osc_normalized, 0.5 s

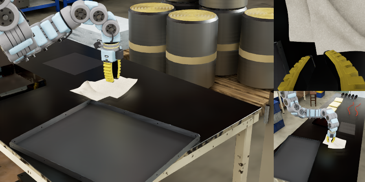R 574 -4 78, -1 -1 -100, 94 34 -1, 23. Camera -415 -1233 729, 61 67 -41, 73 -68 -2

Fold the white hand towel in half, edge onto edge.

[0.015, -0.044, -0.003, 0.016, -0.012, -0.048, 0.52]
